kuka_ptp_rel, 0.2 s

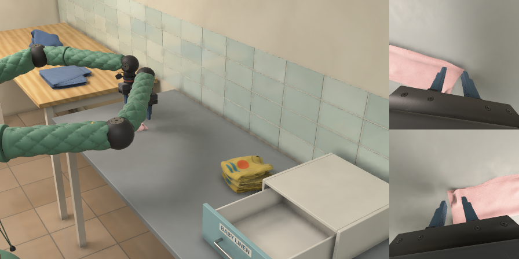R joints 93 34 -88 86 96 -93 -34, 878 -137 57, -4 6 -100, -100 7 5, 36. L joints 97 22 -93 80 100 -89 -33, 884 -4 69, -5 -6 -100, 100 0 -5, 37. Torso joints 462. Base. Camera -135 -1909 1020, 53 72 -45, 81 -59 1

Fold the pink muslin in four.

R: PTP_REL {A1 -0.25, A2 -0.07, A3 -0.05, A4 -0.21, A5 0.09, A6 -0.08, A7 -0.14}
L: PTP_REL {A1 -0.46, A2 -1.25, A3 -0.38, A4 -1.86, A5 0.01, A6 0.13, A7 -2.47}
